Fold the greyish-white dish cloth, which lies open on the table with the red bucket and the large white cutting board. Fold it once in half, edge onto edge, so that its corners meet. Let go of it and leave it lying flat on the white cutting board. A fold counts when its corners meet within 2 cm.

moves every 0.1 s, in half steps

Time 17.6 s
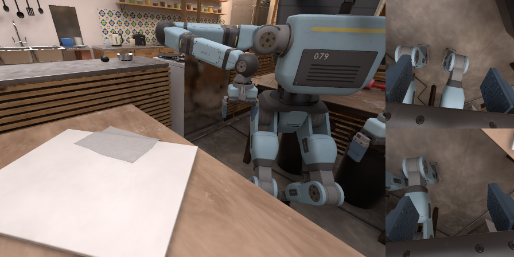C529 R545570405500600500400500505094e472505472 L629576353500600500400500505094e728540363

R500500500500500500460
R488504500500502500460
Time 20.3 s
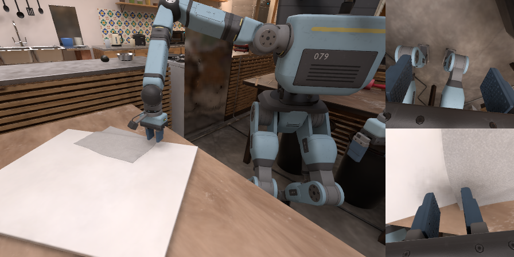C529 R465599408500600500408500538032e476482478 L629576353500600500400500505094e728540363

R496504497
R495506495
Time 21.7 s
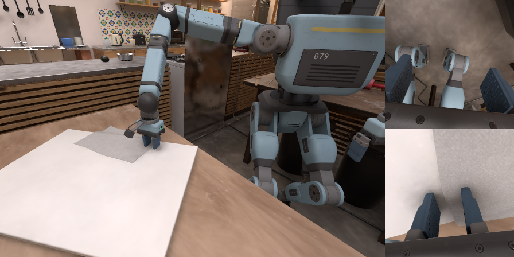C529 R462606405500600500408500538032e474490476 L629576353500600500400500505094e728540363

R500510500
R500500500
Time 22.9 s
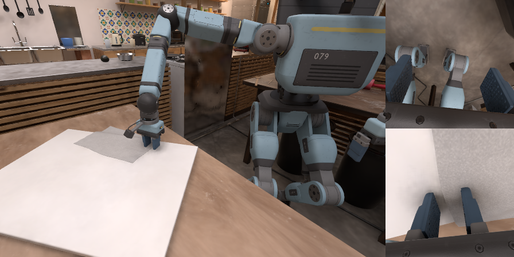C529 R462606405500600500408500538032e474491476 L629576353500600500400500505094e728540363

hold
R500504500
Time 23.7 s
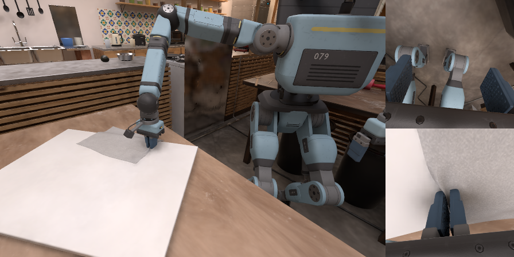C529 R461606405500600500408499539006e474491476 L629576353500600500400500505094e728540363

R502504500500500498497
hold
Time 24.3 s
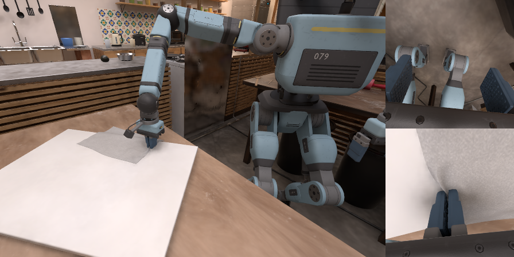C529 R462606405500600500408500539003e474491476 L629576353500600500400500505094e728540363

R504492470500514500500
R505490456500522500500
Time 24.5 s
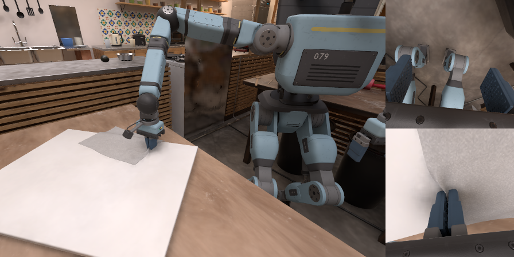C529 R462605403500600501409500542003e473493476 L629576353500600500400500505094e728540363

R509490445498528500500
R511492433498532500500
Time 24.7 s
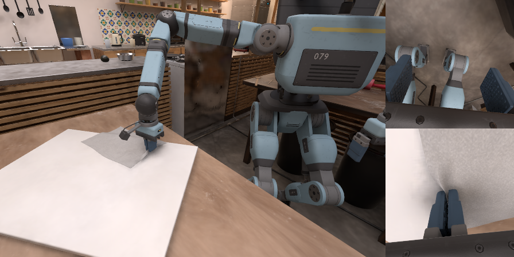C529 R462604397500600500414500550003e473497475 L629576353500600500400500505094e728540363

R511496425500534502500
R510500420500534502500
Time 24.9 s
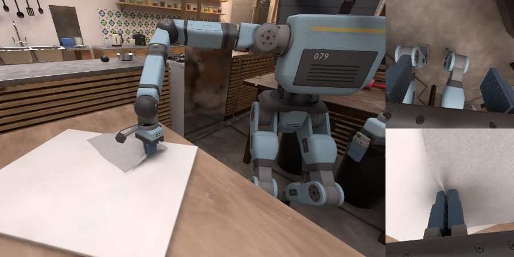C529 R464603387500600500423500564003e472506473 L629576353500600500400500505094e728540363

R510502418500534500500
R512500417500532500500
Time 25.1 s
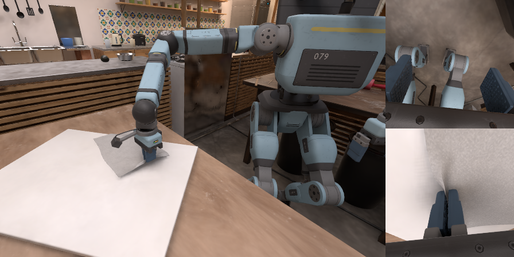C529 R465603378500600500432500573003e473518470 L629576353500600500400500505094e728540363

R512500417500530502500
R512500417500528502500
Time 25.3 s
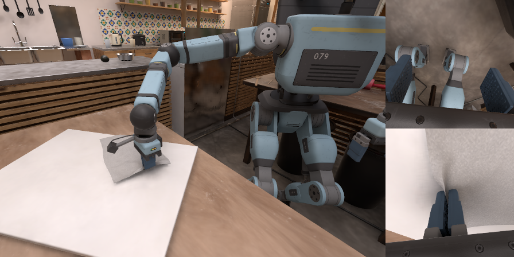C529 R466603369500600500441500581003e474529464 L629576353500600500400500505094e728540363

R512502417500526500500
R512502417500524500500
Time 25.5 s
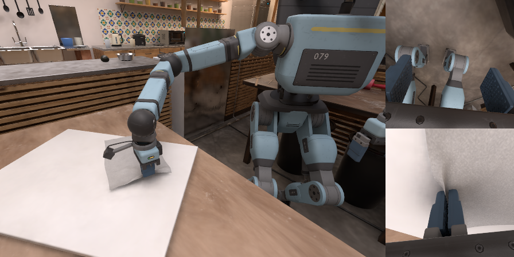C529 R468603359501600501450500586003e477538457 L629576353500600500400500505094e728540363

R512500417498524502500
R512500417498522502500
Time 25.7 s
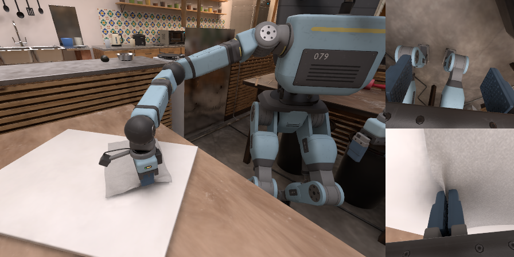C529 R469603350500600500458500591003e481544448 L629576353500600500400500505094e728540363

R512500419500518502500
R511500427500516502500
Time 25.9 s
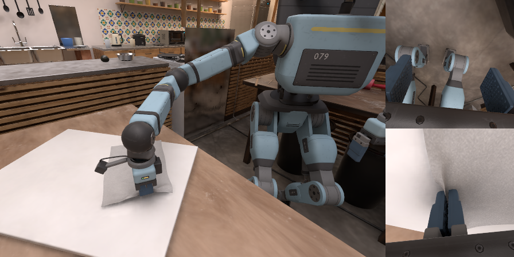C529 R470603341500600500465500594003e485548439 L629576353500600500400500505094e728540363

R509500434500514502500
R508500449498510500500
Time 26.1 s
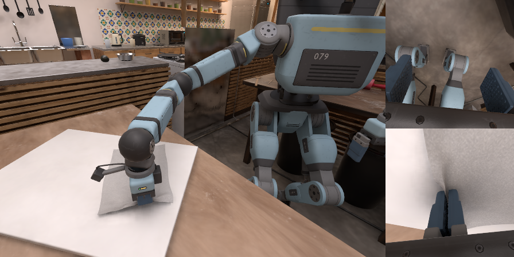C529 R471603333500600500471500596003e489550431 L629576353500600500400500505094e728540363

R505500462498506500500e518498461
R502500480500504502500
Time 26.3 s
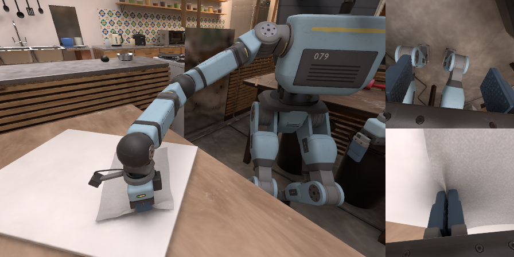C529 R472603329500600500473500596003e492550427 L629576353500600500400500505094e728540363

R501500494
hold
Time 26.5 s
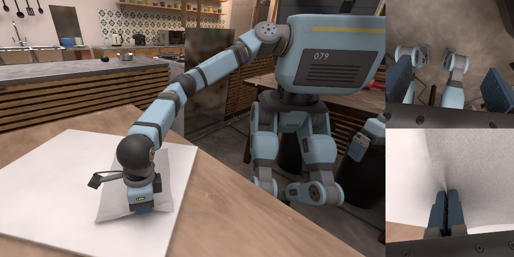C529 R472603328500600500474500597003e492550426 L629576353500600500400500505094e728540363

hold
hold
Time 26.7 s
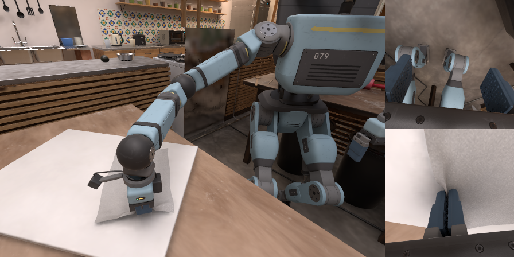C529 R472603328500600500474500597003e492550426 L629576353500600500400500505094e728540363

R495488513491502496500
R492476529481504494500
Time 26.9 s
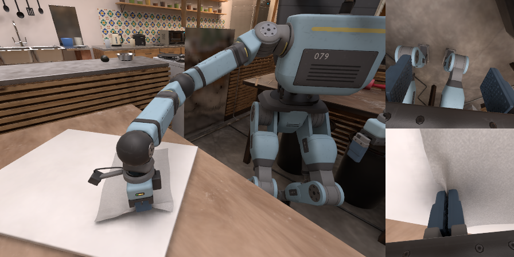C529 R472602329501600497475503597003e490550429 L629576353500600500400500506094e728540363

R490466541473506493500
R489464545469508492500
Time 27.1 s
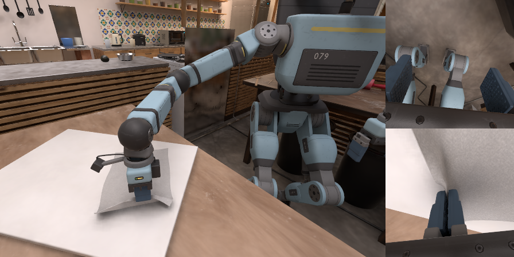C529 R470598335503599484478516596003e486548438 L629576353500600500400500505094e728540363

R488468551469506492500
R487476556471502490500
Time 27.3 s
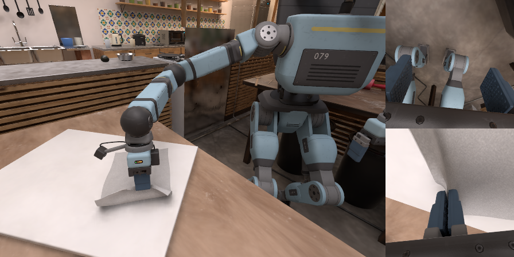C529 R469595339505597475480525595003e481545450 L629576353500600500400500505094e728540363

R486484560473502493500
R486490562475500493500
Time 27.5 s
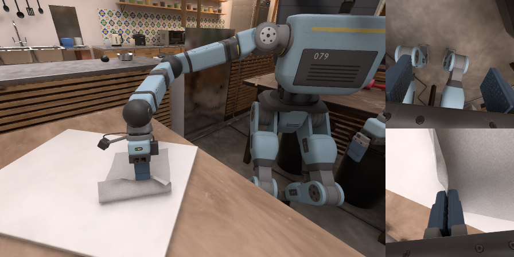C529 R468593348507593463482538591003e477538461 L629576353500600500400500505094e728540363

R488492563475498493500e469378575
R488494563475500493500
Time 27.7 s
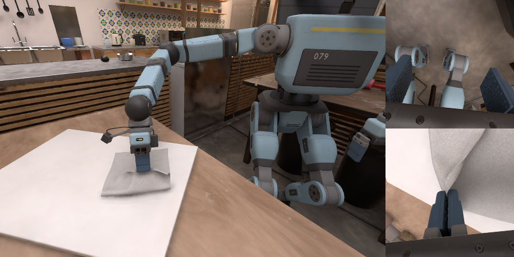C529 R466592355510588454482547586003e474525469 L629576353500600500400500505094e728540363

R489494563475500493500
R488498561475498493500e500364508
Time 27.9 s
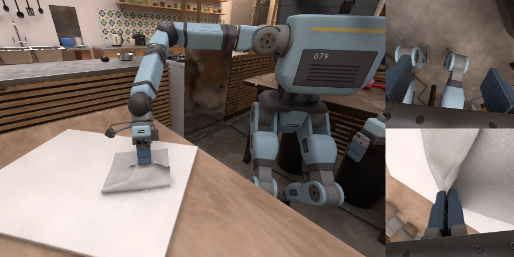C529 R466592362512583446483556581003e472506472 L629576353500600500400500505094e728540363

R483502556478500496500e505422515
R482508551482502496500
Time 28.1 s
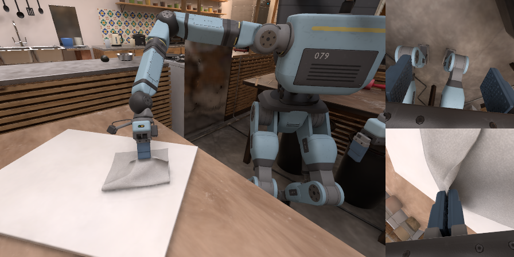C529 R464592368513578439484562577003e473497473 L629576353500600500400500505094e728540363

R487512544486502497500
R492504529488500498500
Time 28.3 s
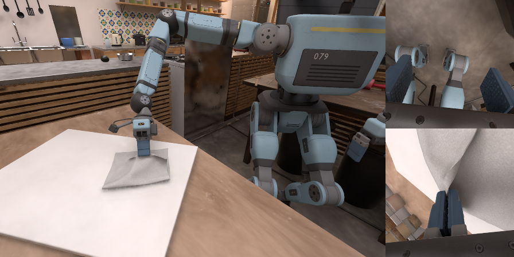C529 R463593372513575435485566573003e473495477 L629576353500600500400500506094e728540363

R498504520492500498500
R496504518494500499500
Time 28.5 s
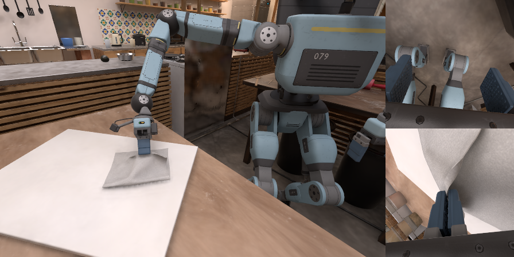C529 R462593374514573433486568572003e473495479 L629576353500600500400500505094e728540363

R495506517494500499500
R495504515494500499500
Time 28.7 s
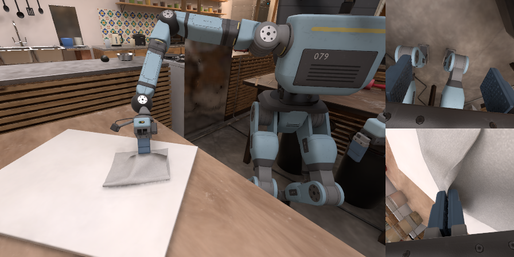C529 R462594376514571431486570570003e473495481 L629576353500600500400500505094e728540363

R497502516494500499500
R497502516494500499500
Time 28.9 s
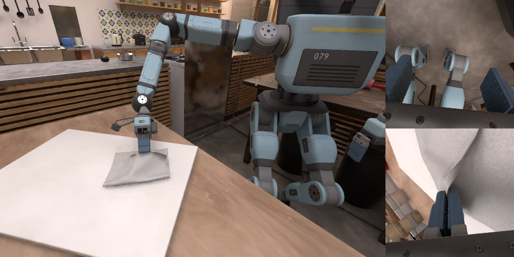C529 R461594378514570430486572568003e474497484 L629576353500600500400500505094e728540363

R496504520494500499500
R496508522494500499500
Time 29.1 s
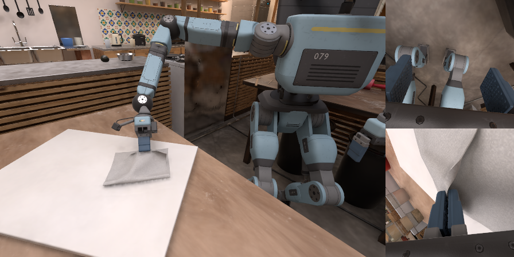C529 R461595380514568428486573567003e474500488 L629576353500600500400500505094e728540363

R496508522495500497500
R496508522494500499500
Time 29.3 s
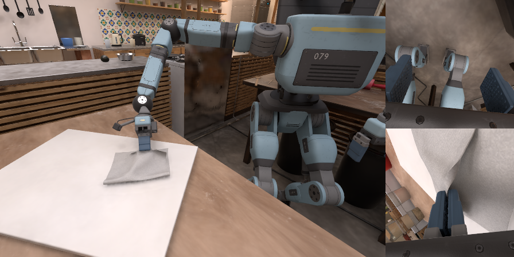C529 R460596383515566427487575565003e474502491 L629576353500600500400500505094e728540363

R495508524494500499500
R494512529
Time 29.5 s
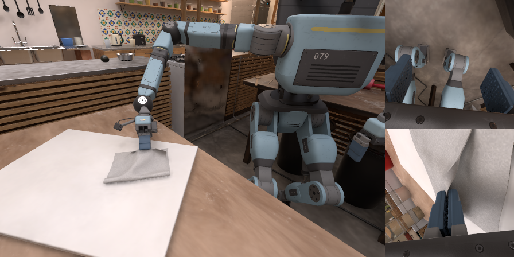C529 R460597386515565425487576564003e475505495 L629576353500600500400500505094e728540363

R493520537498500500500
R492522539498500500500
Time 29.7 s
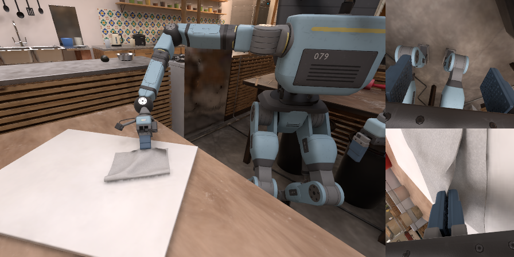C529 R459600390515564425487576563003e476507499 L629576353500600500400500505094e728540363

R494518529e510528533 Le498500500
R495512517e506522520
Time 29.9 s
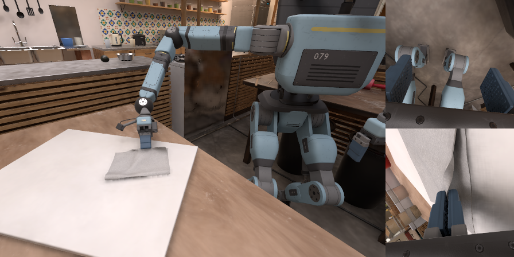C529 R459601393515564425488577563003e477510502 L629576353500600500400500505094e728540363

R499504506
hold
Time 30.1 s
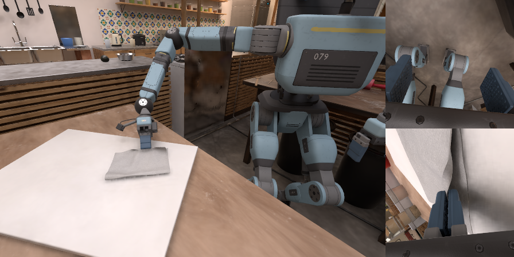C529 R458602393515564425488577563003e477511503 L629576353500600500400500505094e728540363

hold
hold
R500500500
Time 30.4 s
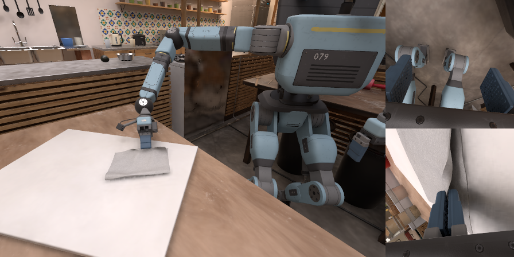C529 R458602393515564425488577563003e477511503 L629576353500600500400500505094e728540363

R500500500500500500515
hold
